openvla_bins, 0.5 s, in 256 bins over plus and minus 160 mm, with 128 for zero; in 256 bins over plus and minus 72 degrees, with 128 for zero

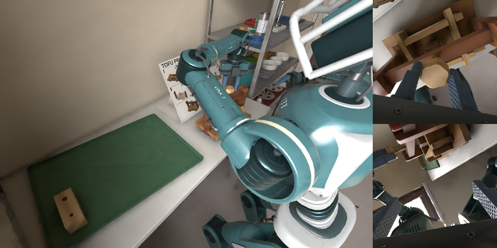R 434 -142 923, -85 51 -16, 32 71 63, 110. L 190 -159 863, -3 77 64, 100 -2 6, 41. Base. Camera 1448, 3 -76 -64

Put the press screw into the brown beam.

128 128 128 128 128 128 255 129 129 129 125 202 190 83 128 128 128
